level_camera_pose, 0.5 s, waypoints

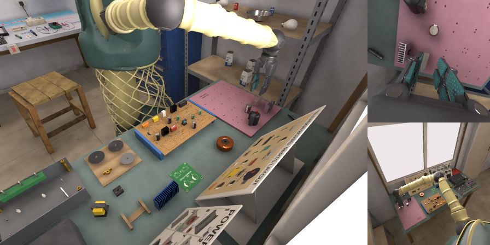R 365 529 820, -1 100 0, -69 -1 73, 35. Base. Camera 629, 0 68 74, 100 0 0
R591632455499600500431499573035 B500500500

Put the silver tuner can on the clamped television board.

R595640456500600500431500573032
